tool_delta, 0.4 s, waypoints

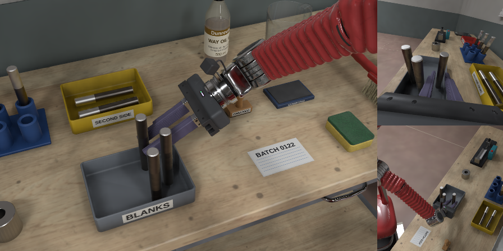R -85 597 566, -81 49 -32, -37 0 93, 30. Camera 672, 0 69 72, 100 0 0

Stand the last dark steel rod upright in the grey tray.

R500500489500500500503
